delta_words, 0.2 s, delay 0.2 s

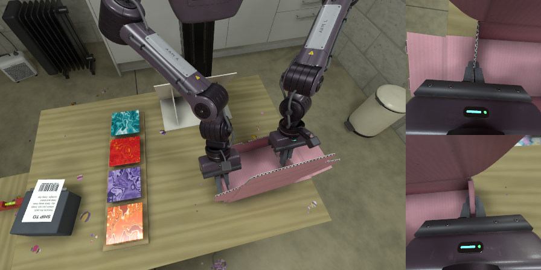R 67 634 180, 14 84 -52, -96 -1 -28, 9. L 276 642 275, 10 92 -39, -97 0 -26, 2. Base. Camera 668, 1 86 50, 100 -1 0

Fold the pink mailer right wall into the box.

R left 1 up 2 away 1 tipaway 0 close 9 L down 2 away 1 tipaway 0 close 2 B500500500
